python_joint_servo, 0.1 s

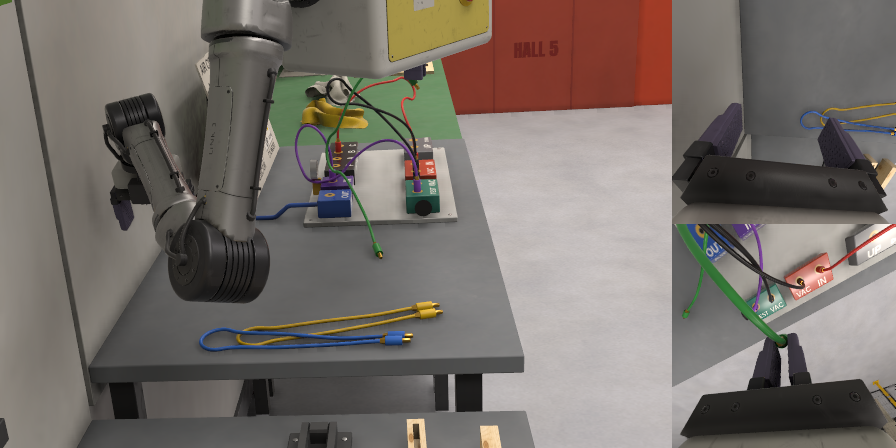R joints 77 100 -103 136 65 -72 23, 271 -462 292, 6 -10 -99, 30 -95 12, 13. L joints -11 23 -10 134 31 -105 -31, 307 222 188, 13 -20 -97, -86 -50 -1, 94. Torso joints 542. Base. Camera -772 1081 665, 60 -72 -35, -78 -62 -6
right.servo_j([1.343, 1.748, -1.798, 2.366, 1.139, -1.251, 0.402])
right.gripper.move(0.013)
left.servo_j([-0.188, 0.409, -0.168, 2.344, 0.538, -1.825, -0.548])
left.gripper.move(0.094)
torso.move(0.542)
base.move(0.000, 0.000, 0.000)

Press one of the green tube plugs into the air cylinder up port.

right.servo_j([1.434, 1.827, -1.828, 2.211, 1.208, -1.066, 0.236])
right.gripper.move(0.000)
left.servo_j([-0.189, 0.408, -0.170, 2.339, 0.535, -1.820, -0.549])
torso.move(0.544)
